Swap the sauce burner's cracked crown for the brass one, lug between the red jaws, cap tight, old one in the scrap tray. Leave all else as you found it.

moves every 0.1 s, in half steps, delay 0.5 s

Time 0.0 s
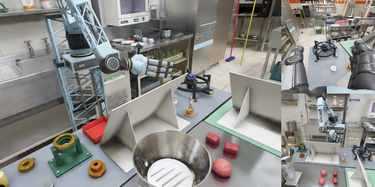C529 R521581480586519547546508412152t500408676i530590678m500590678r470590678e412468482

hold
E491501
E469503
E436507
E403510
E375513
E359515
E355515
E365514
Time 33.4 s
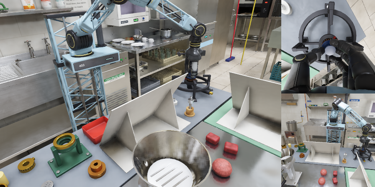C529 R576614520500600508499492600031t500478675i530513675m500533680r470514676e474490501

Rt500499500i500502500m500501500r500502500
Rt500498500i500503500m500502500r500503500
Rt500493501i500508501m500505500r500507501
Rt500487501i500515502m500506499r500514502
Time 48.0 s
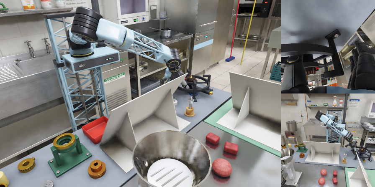C529 R552634525519583553424478561152t500407676i530591678m500591678r470591678e441524455

R502516511487512489500
R500512511489510490500
R501504504494506494500t500499500
R497498501496502499500
R497496497496500505500
R497500497492500510500
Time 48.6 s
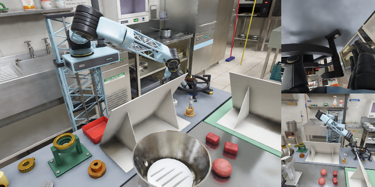C529 R552635526522584550425482564152t500408676i530591678m500591678r470591678e442521456

R493502495489500513500t500501500
R489502494486500514500
R487502493486500516500
R489502496483500517500
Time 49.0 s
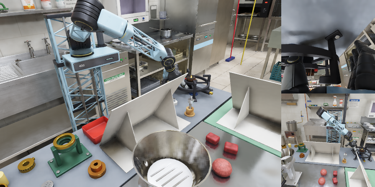C529 R552637527529585543428490568152t500407676i530591678m500591678r470591678e443514460

R487502500480500520500
R487502500479500524500
R487500500479500524500
R489500500480500525500
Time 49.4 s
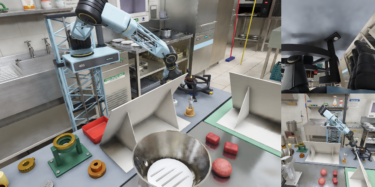C529 R550637526522590537429489569152t500408676i530591678m500591678r470591678e447507465

R489500502482500526500
R490502505485500524500
R492502506489500519500
R495502502494500511500t500501501
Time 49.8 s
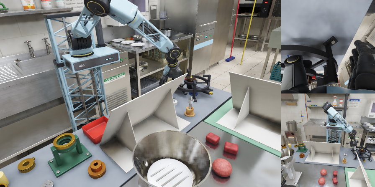C529 R547638525508597525430488571152t500408676i530591678m500591678r470591678e456499476

hold
Rt500503502
hold
R498496499
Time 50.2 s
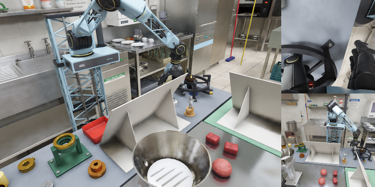C529 R545638524492599512433485572152t500406675i530591678m500591678r470591678e466496486

R498480499504500501500t500503501
R499464502506500500500t500503501
R503450503t500500499
R505442504503500499500
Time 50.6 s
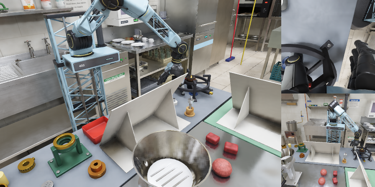C529 R544638525488599509433485573152t500406675i530591678m500591678r470591678e468495489

R508430503501502498500t500498499
R509422503501504498500
R513420507498508499500
R523430513498516499500
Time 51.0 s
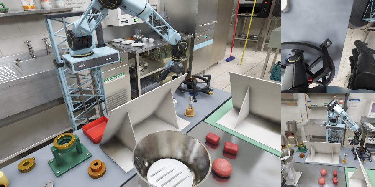C529 R544632525488599511433484572152t500409677i530591678m500591678r470591678e466494488

R539444516497532497500
R557460518495550496500
R576474519494568498500
R590486515494580498500
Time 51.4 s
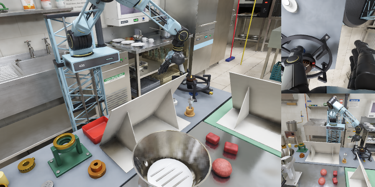C529 R546617526490599512434484574152t500407676i530591678m500591678r470591678e461486490

R602494505492588497500
R608500490492592499500
R609504475494594500500e568538548
R606506459494596500500e568548541
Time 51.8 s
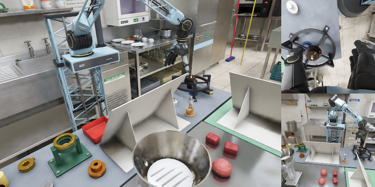C529 R556606529495599510458488590152t500407676i530591678m500591678r470591678e461479498

R599506442494600500500
R590508432495602502500
R573514426495596502500
R552518427496584501500
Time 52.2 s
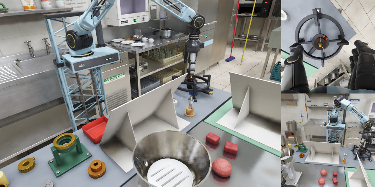C529 R578605529500600507524494597152t500407676i530591678m500591678r470591678e474482510

R530520439498568499500
R516526450499554497500
R508534460499538497500
R503540473498526499500
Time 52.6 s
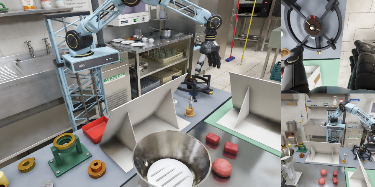C529 R599606517500600502584498555152t500407676i530591678m500591678r470591678e489494519

R500544489
R498550499
R495548502
R493546502
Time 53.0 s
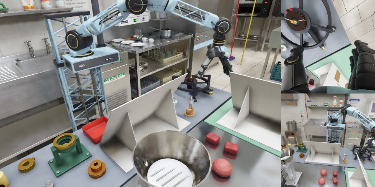C529 R606611505501600501600499510152t500407676i530591678m500591678r470591678e496505521

R495540502
R497534503
R497526503
R497520503
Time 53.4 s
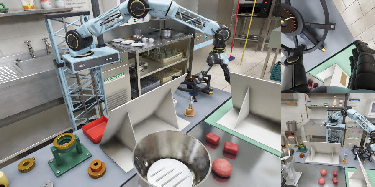C529 R606621503501600500600499502152t500407676i530591678m500591678r470591678e498510520

R497510503
hold
hold
hold
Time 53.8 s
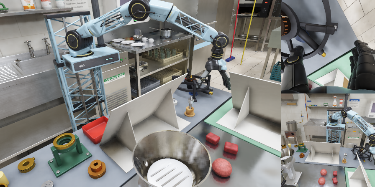C529 R605629504501600500600499502152t500407676i530591678m500591678r470591678e499513520

R500500500
R497502503
R495504507
R495504509
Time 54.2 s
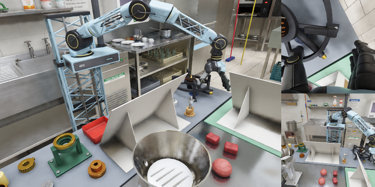C529 R604631504501600500600499502152t500407676i530591678m500591678r470591678e500513520

R494502511
R494502511
R495502509
R495504507
R497506503
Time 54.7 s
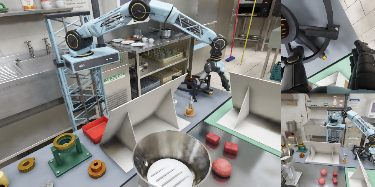C529 R604632505501600500600499502152t500407676i530591678m500591678r470591678e499513520

R497506501
R497508501
R498508499
R500506500
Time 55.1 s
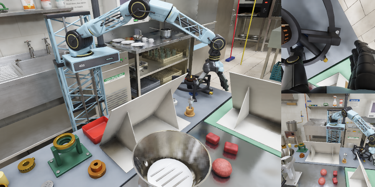C529 R603633507501600500600499502152t500407676i530591678m500591678r470591678e499512521

R500506500
R500506500
R500506500
R500506500
